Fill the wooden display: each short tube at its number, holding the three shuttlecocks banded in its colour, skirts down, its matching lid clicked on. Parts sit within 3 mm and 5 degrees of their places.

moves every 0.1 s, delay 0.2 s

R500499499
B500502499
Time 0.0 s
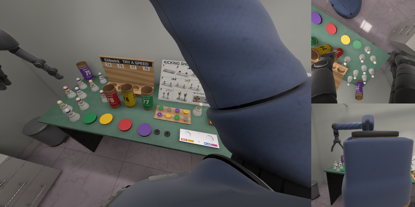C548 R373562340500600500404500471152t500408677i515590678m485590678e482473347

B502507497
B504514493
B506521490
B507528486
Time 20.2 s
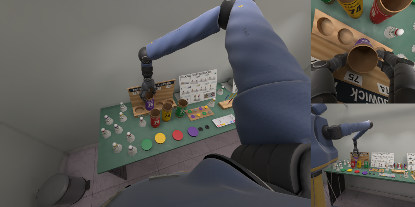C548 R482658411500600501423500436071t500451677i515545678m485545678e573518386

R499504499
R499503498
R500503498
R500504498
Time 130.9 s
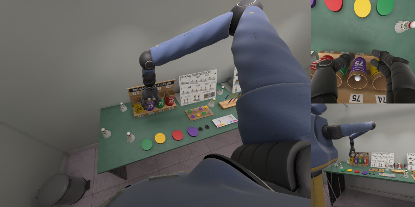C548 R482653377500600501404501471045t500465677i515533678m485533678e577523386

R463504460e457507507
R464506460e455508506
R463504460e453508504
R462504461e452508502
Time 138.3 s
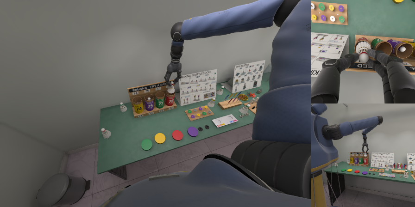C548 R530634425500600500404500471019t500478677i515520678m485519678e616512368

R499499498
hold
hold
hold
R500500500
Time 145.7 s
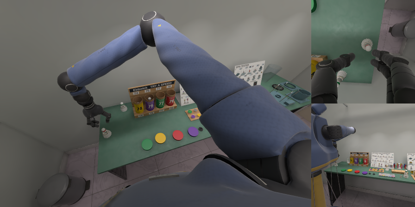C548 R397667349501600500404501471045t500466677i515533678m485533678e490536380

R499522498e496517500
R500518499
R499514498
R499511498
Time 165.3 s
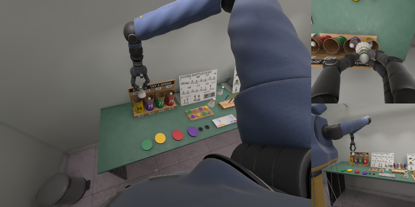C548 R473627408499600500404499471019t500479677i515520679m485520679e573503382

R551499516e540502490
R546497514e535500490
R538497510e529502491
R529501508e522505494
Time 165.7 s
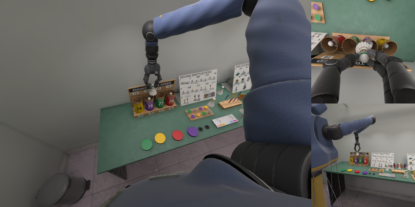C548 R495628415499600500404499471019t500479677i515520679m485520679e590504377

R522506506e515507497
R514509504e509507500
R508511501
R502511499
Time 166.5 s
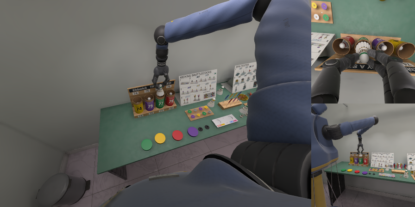C548 R506634418500600500404500471019t500479677i515520679m485520679e598509376

R499498499
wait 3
R500500500500500501500
R500503501
R501505500500500501500
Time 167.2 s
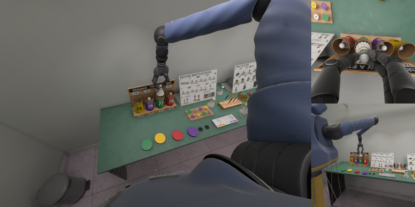C548 R506635418500600500404500471019t500479677i515520679m485520679e598509376

R500507500500500501500
R500509499
R500512499
R500513499
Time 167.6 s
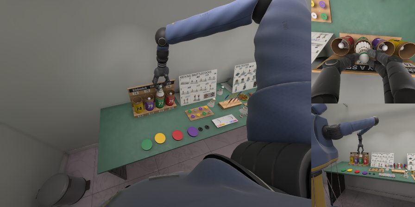C548 R506637419498600500404498471019t500479677i515520679m485520679e599511376

R500513499
R499513499e497507503
R499513499
R499512499
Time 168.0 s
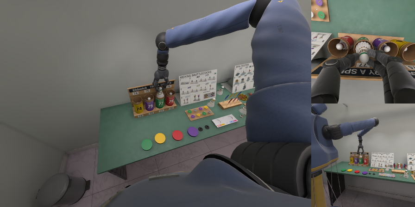C548 R506643419498600500404498471019t500479677i515520679m485520679e598515377

R499511498
R500512498
R500512498
R499511498
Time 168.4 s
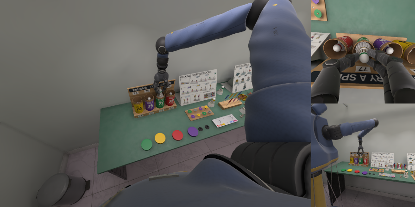C548 R506649419498600500404498471019t500479677i515520679m485520679e598517379

R498508499
R499505499
R500503498
R500502498
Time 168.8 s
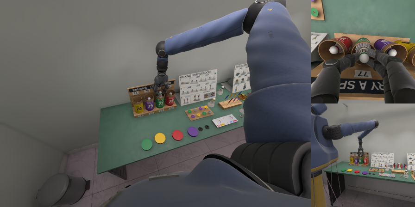C548 R506654419498600500404498471019t500479677i515520679m485520679e597520379

hold
Rt500503499i500497499m500497499
hold
hold
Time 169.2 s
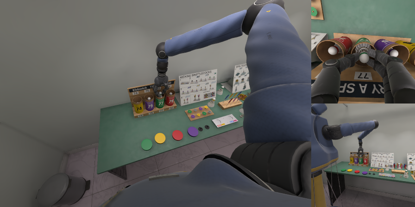C548 R506655419498600500404498471019t500479677i515520678m485520678e597520380

Rt500501499i500498499m500498499
Rt500501500i500501500m500501500
Rt500499500i500502500m500502500
Rt500497500i500503500m500503500
Rt500496500i500504500m500504500
Rt500496500i500504500m500504500
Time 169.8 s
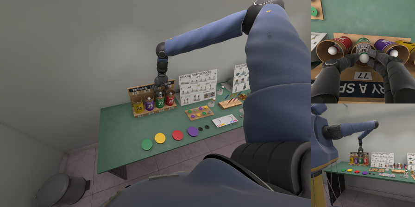C548 R506655419498600500404498471022t500478677i515522678m485522678e597520380

hold
Ri500501500m500501500
hold
hold
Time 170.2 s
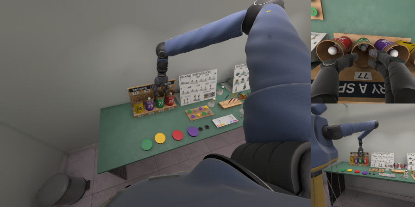C548 R506655419498600500404498471029t500474677i515525678m485526678e597520380

R499496498
R499491498e499493501
R500484499e498485501
R499477499e499479501
R499473498e500479500
R499471499e501478500
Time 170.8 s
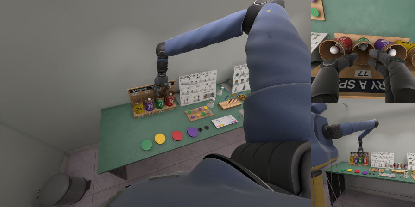C548 R506655419498600500404498471029t500474677i515525678m485526678e597520379

R500473499e501479500
R500474499e500479500
R499479498e499482501
R499479499e499482501
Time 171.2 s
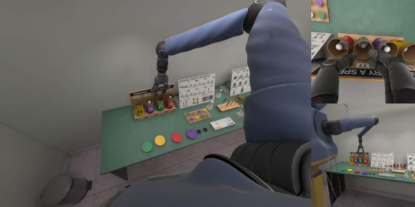C548 R506653419498600500404498471029t500474677i515525678m485526678e597518379

R499478499e500482501
R499477499e500481501
R499478498e500481501
R500481498e499483502
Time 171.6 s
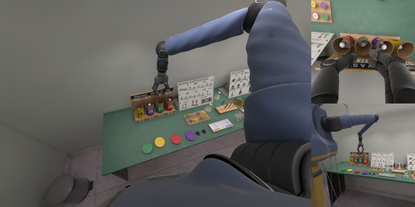C548 R506653419498600500404498471029t500474677i515525678m485526678e597518379

R500488498e499489502
hold
hold
hold
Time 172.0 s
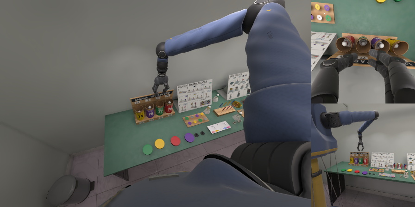C548 R506655419498600500404498471029t500474677i515525678m485526678e597520380

hold
hold
B500499500
B500495500
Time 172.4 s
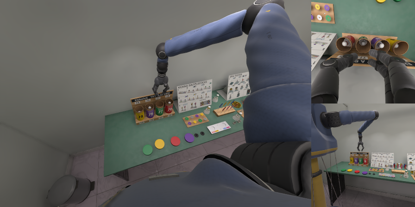C548 R506655419498600500404498471029t500474677i515525678m485526678e597520379

B500489500
B500483500
B500477500
B500471500
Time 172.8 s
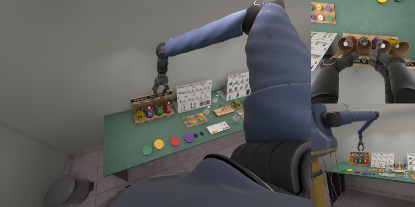C548 R507655419498600500404499471029t500474677i515525678m485526678e597520379

B500465500
B500461500
B500457500
B500454499
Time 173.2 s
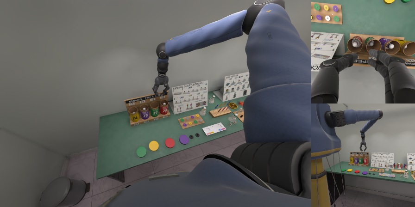C548 R507655419498600500404498471029t500474677i515525678m485526678e598520380

B500452499
B500451500
B500450500
B500450500
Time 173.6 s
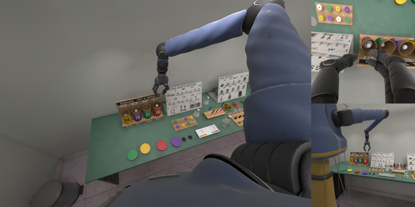C548 R507655419498600500404498471029t500474677i515525678m485526678e597520379

B500451500
B500453500
B500456499
B500459499
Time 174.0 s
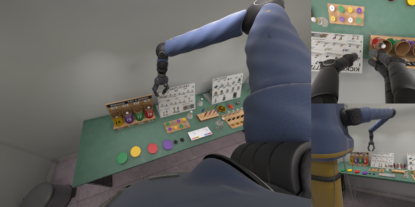C548 R506655418498600500404498471029t500474677i515525678m485526678e596520379

B500464500
B500469500
B500475500
B500481500
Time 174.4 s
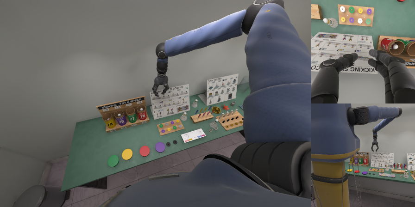C548 R506655418498600500404498471029t500474677i515525678m485526678e596520379

B500487500
B500493500
hold
hold
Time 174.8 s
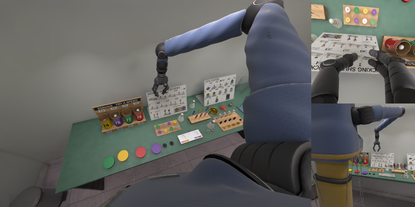C548 R506655418498600500404498471029t500474677i515525678m485526678e596520379

hold
hold
hold
R508502497t500495500i500505500m500504500
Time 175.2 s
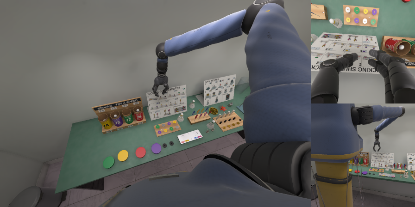C548 R506655419498600500404498471029t500474677i515525678m485526678e597520380

R515506495t500490500i500509500m500509500
R522510492500497500500e525520495
R527512490500494500500e530525493
R536517488500491500500e533521489
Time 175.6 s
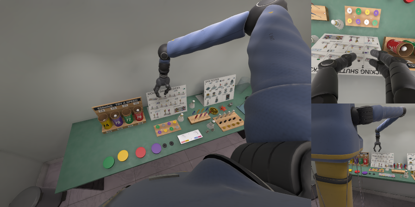C548 R512658417498600500405498469044t500466677i515532679m485532679e603524378

R541521487501489499500e534517486
R544522487501488499500e540527483
R545522487500488499500e542528481
R547521487500489500500e541523478
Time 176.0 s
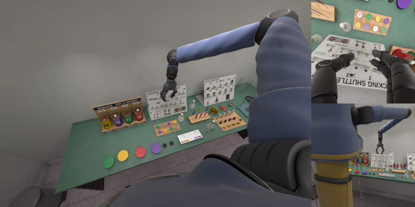C548 R531667412499600500411499454048t500464677i515534679m485534679e618532372

R547521487500489500500e540526476
R545524487501489499500e537527476
R542529488501489499500e530522479
R535535490500490499500e521518485
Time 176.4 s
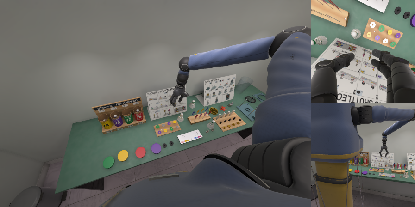C548 R550678407499600500420499440048t500464677i515534679m485534679e634542362

R528540492500493500500e513519490
R518542494501496500500e507523495
R510540497
R503534498
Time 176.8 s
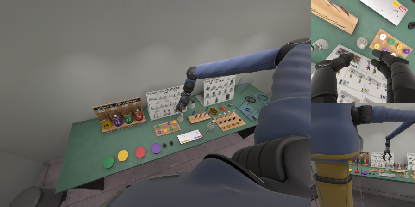C548 R560693404500600500426499433048t500464677i515534679m485534679e640550358

R500530498e497524502
R500522498e498520501
R501517498e498514501
R500512499e496509502
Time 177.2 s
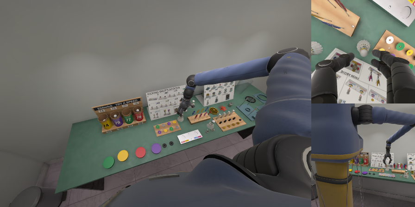C548 R561706404500600500426500433048t500464677i515534679m485534679e638558359

R500511498500500500500e497508502
R500508499
R500506499
R499501499
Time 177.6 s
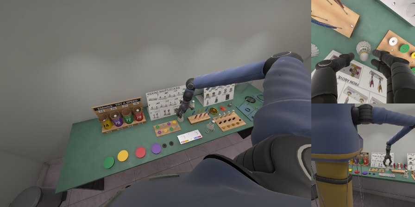C548 R561712404500600500426500433048t500464677i515534679m485534679e637561360

hold
hold
hold
hold
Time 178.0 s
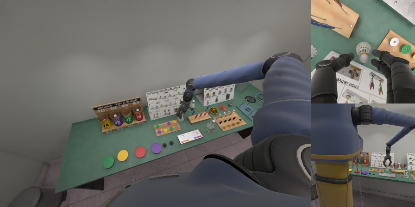C548 R561713404500600500426500433048t500464677i515534679m485534679e637561360

Rt500505500i500495500m500495500
R499498500t500506500i500494500m500494500
Rt500506500
Rt500506500i500494500m500494500
R499499498t500506500i500494500m500494500
Rt500506500i500494500m500494500
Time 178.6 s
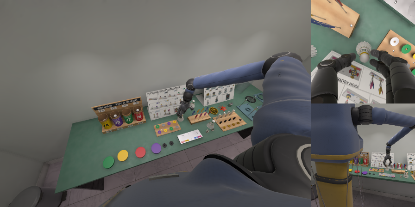C548 R561713404499600500426500433037t500470677i515529679m485529678e637561360

Rt500506500i500494500m500494500
R499498499t500506500i500494500m500494500
Rt500506500i500494500m500494500
Rt500503500i500494500m500494500
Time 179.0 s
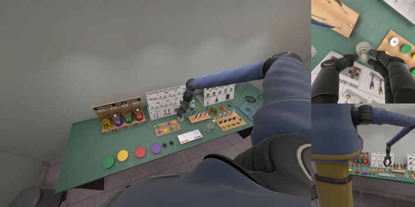C548 R561713404500600500426500433023t500477677i515522679m485522679e637562360

Rt500503499i500497499m500497499
Rt500504498
Rt500504498
hold
hold
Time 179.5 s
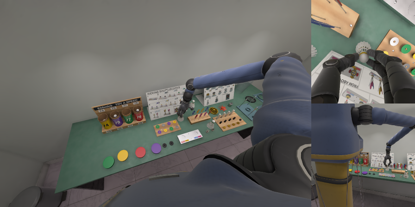C548 R561713404499600500426500433019t500479677i515520679m485520679e637562360

R499489499
R499479499
R499469499
R500465498
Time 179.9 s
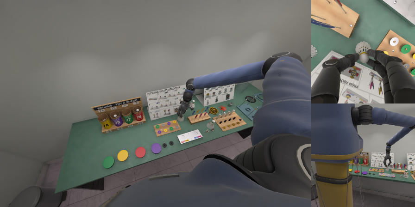C548 R561710404499600500426500433019t500479677i515520679m485520679e638560359

R499456499e509481493
R499448499e510477491
R498442500
R496442499499501499500
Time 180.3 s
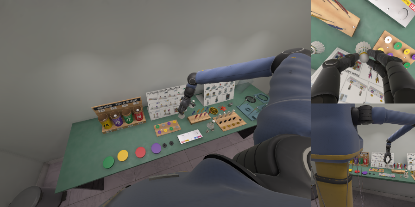C548 R561695404499600501426500433019t500479677i515520679m485520679e643552355

R491442498499503499500e503480496
R484444497499505499500e499479500
R472454494499505499500e489482509
R459464493499505499500e478484519
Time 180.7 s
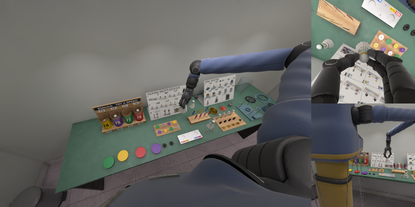C548 R558668404499600501423500436019t500479677i515520679m485520679e645544352

R448478491499506499500e468488527
R443489491500506500500e462493530
R442496491500505500500e460497530
R443498491500505500500e458498529
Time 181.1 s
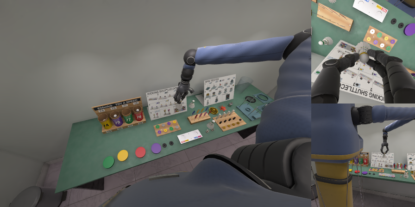C548 R539659401500600501418500442019t500479677i515520679m485520679e633538363

R444499490499506500500e456500528
R444497491499506501500e455497525
R443497491500505501500e450486524
R444499491500505500500e448486522
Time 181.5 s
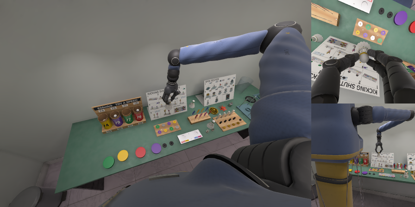C548 R515658398500600500414500449019t500479677i515520679m485520679e614536375

R443497491500505500500e449493520
R444500489500506501500e452503517
R444498489501506501500e452503516
R445499489500505501500e451505514
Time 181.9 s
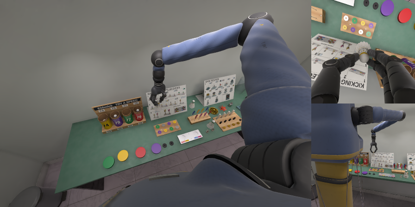C548 R495658396501600500411500455019t500479677i515520679m485520679e591532384

R444498490500505501500e450505512
R444498489500505500500e450506510
R444496490501505500500e450504508
R444496491501506501500e449501505
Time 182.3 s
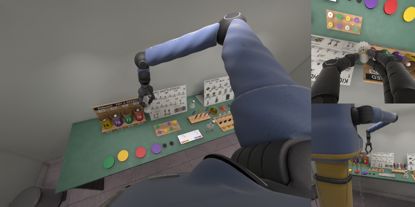C548 R469658391500600500407500463019t500479677i515520679m485520679e569533390

R445497492500505501500e446487501
R444498491500504501500e443488498
R443498491e445496497
R443498491
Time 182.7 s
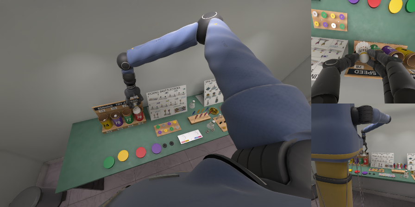C548 R449658389500600500405500469019t500479677i515520679m485520679e546530391

R443497492
R443498490
R443499490e445506490
R441499490e444505487
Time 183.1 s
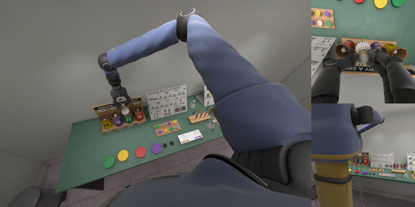C548 R423657386500600500404500470019t500479677i515520679m485520679e524531389

R443498490e446506485
R445498490e449508484
R452497492e455506484
R459499493
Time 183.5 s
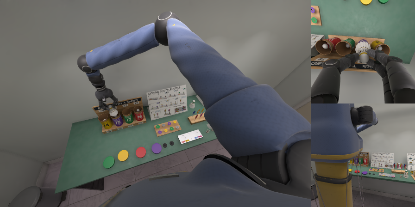C548 R402657383500600500404500470019t500479677i515520679m485520679e501532383

R469502495
R476505496
R485509497
R491511497
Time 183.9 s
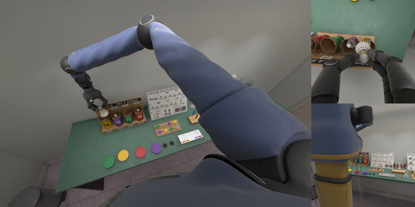C548 R386657381500600500404500470019t500479677i515520679m485520679e488535378

R497510498
R500509498
hold
R500501499
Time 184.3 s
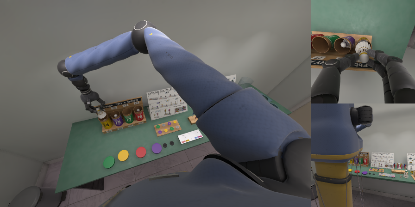C548 R383662381500600500405500470019t500479677i515520679m485520679e486539377

hold
hold
hold
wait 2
R501500499
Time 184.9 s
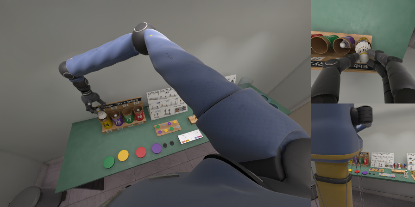C548 R383663381499600500405499470019t500479677i515520679m485520679e486539377

hold
R501499499
hold
hold
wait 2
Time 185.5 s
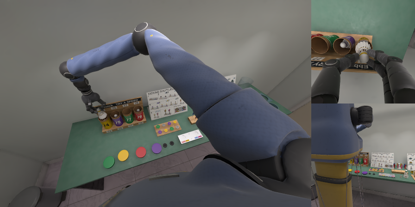C548 R383663381499600500404499470019t500479677i515520679m485520679e486539377

hold
R499501499
R497503499500500501500
R498506498
R499508499
R500511499
R500512499
